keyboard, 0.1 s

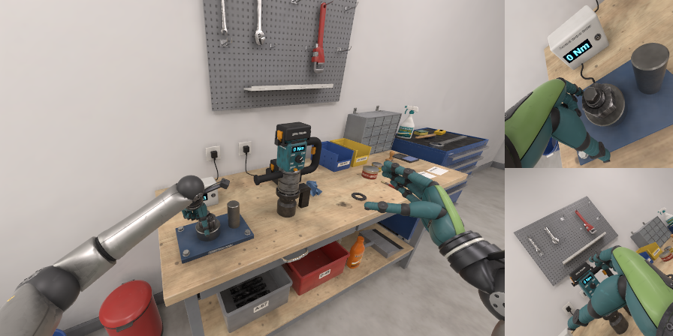R 264 209 357, -76 -4 65, 60 -40 69, 96, tips 15 -12 123, 21 106 124, 4 106 125, -13 107 122, -28 104 102. L -177 489 563, 12 99 -5, 44 -9 -89, 73, tips 15 12 123, 11 -108 122, 6 -43 74, -10 -40 66, -21 -39 60. Camera 584, 0 43 90, 100 0 0

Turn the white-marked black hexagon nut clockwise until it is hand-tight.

L> d15 r4 w6 z3 index 1 2 1
